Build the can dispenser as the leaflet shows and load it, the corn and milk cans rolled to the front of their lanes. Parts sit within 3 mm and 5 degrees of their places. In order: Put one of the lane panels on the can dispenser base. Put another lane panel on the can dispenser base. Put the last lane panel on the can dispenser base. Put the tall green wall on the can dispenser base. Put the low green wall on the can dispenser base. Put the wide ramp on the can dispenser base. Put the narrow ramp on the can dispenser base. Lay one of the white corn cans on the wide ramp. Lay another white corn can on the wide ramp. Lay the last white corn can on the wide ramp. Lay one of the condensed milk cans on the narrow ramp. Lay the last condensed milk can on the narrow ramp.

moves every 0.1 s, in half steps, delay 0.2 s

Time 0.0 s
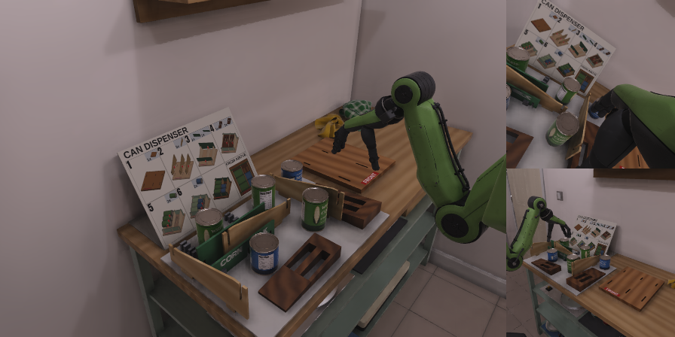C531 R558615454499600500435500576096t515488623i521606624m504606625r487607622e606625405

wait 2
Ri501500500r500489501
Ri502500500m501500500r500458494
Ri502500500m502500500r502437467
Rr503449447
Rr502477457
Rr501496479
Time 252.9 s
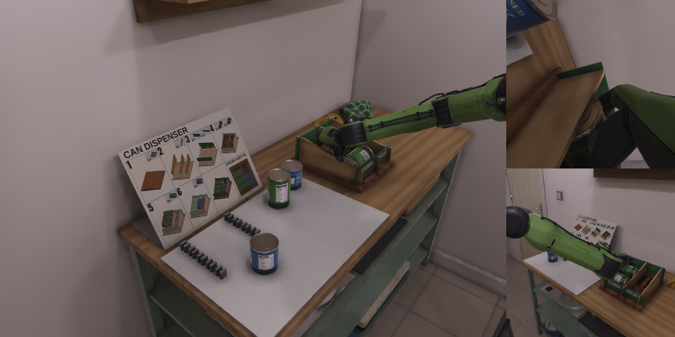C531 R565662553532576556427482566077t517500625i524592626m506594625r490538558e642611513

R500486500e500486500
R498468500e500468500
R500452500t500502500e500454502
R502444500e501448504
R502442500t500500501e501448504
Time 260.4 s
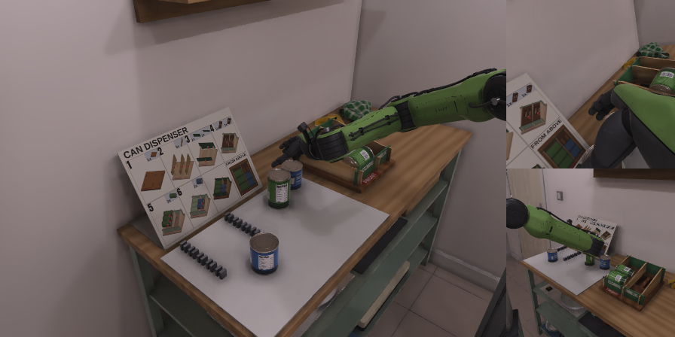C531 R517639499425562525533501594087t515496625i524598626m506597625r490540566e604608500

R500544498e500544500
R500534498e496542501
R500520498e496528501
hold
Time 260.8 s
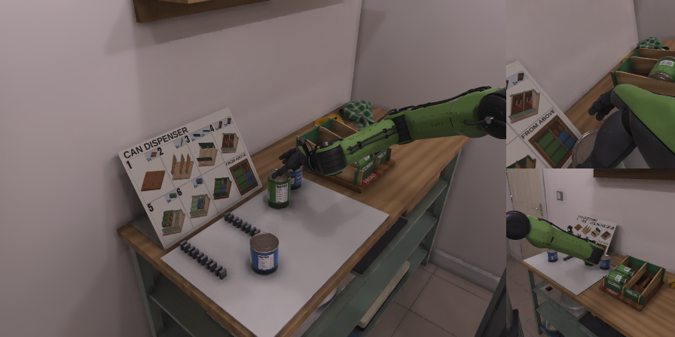C531 R517649499425561525533501594087t515496625i524598626m506597625r490540566e604620500

hold
hold
R500500502
hold
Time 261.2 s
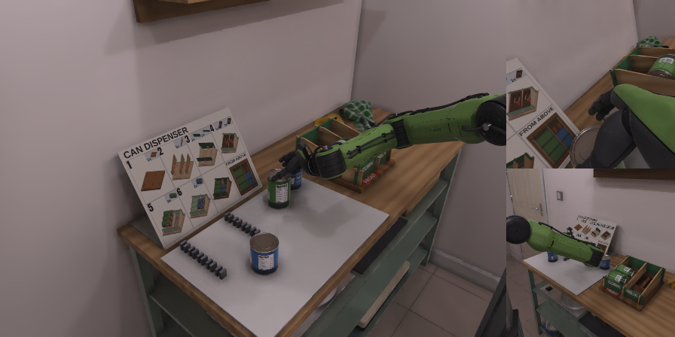C531 R517650498425561526533501594087t515496625i524598626m506597625r490540566e604621500

R500504500
R500516500e500516500
R500532500e500534500
R500546498e500546500
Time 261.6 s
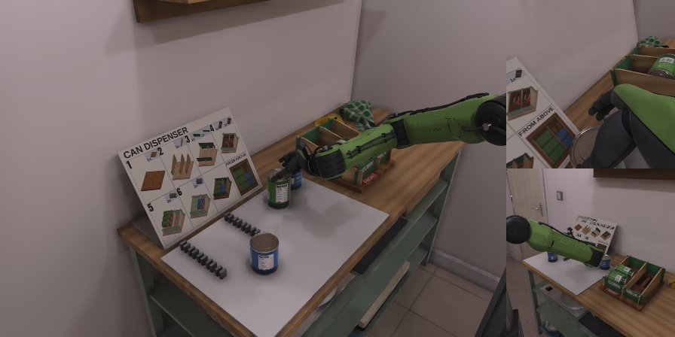C531 R517651499425561526533501594087t515496625i524598626m506597625r490540566e604622500

R500554498e502548500
R500554498e502548500
R500548498e502546500
R500538498e498544500
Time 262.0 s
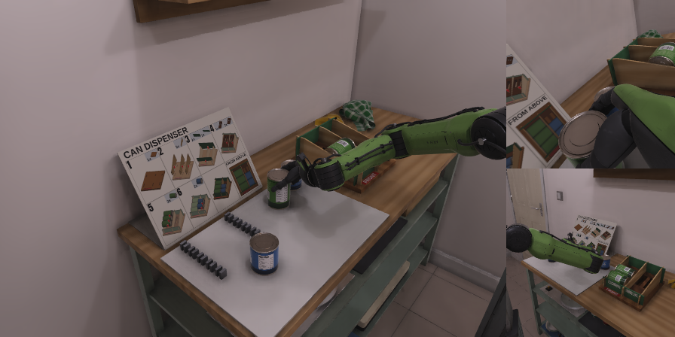C531 R517661499425562525533501594087t515496625i524598626m506597625r490540566e604630500

R500522498e496530501
hold
R500498500
hold
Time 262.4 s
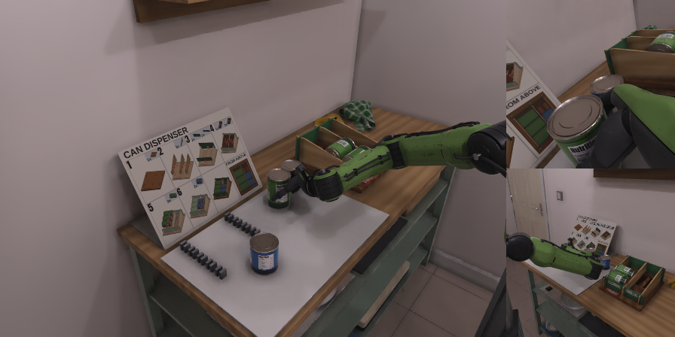C531 R516668499425561526533501594087t515496625i524598626m506597625r490540566e604639500

hold
Rt500499500m500499500
Rt500508500i500491500m500491500
Rt500511500i500488500m500488500
Ri500489500m500489500
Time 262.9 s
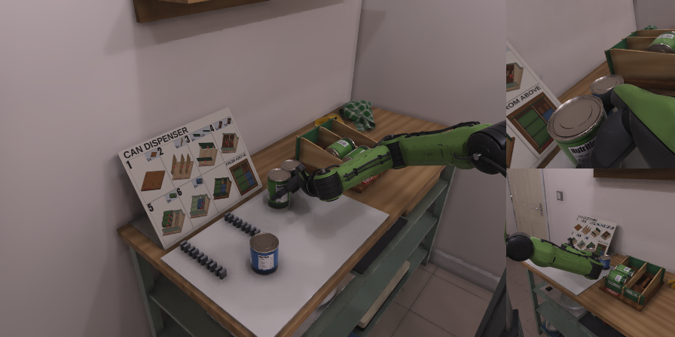C531 R516668499425561526533501594087t515496625i524597626m506597625r490540566e604639500

Rt500507499i500496500m500499500
Rt500508500m500495499r500501499
Rt501526499i499489500m500487498r500500498
Rt503542494i498480499m500479496r500500497
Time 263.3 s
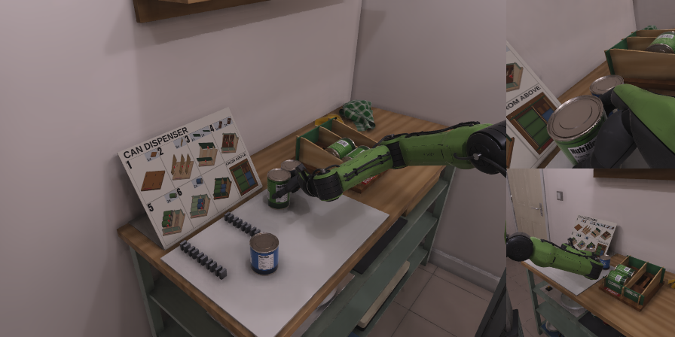C531 R517668499425561526533501594070t515503624i524588625m506589625r490540566e604639500

Rt503544492i498478498m500478496r500500497
Rt503545490i498476497m499475495r500500497
Rr500500497
R502500500r500500497
Rr500501497
